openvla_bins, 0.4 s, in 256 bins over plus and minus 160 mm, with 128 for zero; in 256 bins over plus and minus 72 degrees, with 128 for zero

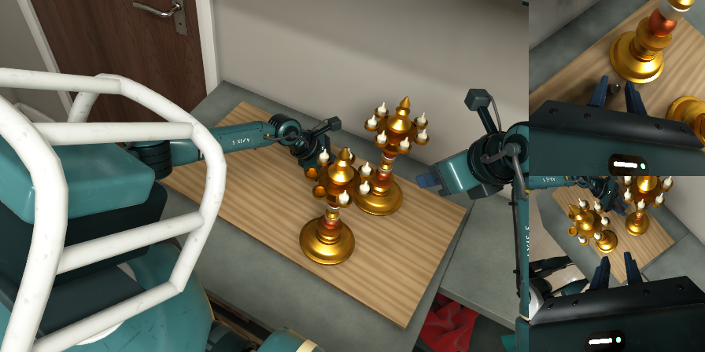R 268 1 749, -25 17 95, 88 -36 30, 26. L 190 -4 1142, 71 47 53, -4 78 -63, 30. Base. Camera 927, 0 -63 -78

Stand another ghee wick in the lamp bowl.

128 128 128 128 128 128 60 128 130 130 128 128 128 17 128 128 128
